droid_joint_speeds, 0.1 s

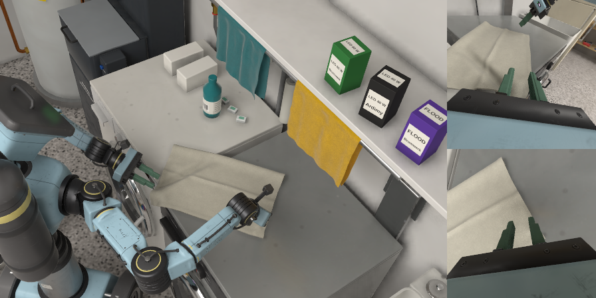R joints 76 136 -76 101 109 -57 -12, 156 -719 67, 53 -22 -82, -40 -92 -2, 29. L joints 86 -16 -93 98 -133 23 42, 196 -354 67, -15 -94 -32, -99 16 0, 30. Torso joints 114. Camera -727 -746 1422, 63 11 -77, 21 -98 3

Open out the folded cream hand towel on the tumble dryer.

[-0.52, -0.23, 0.27, 0.02, -0.29, 0.04, 1.18, 0.73, 0.09, 0.00, 0.00, -0.16, 0.15, 0.02, -0.05, 0.73, 0.000]
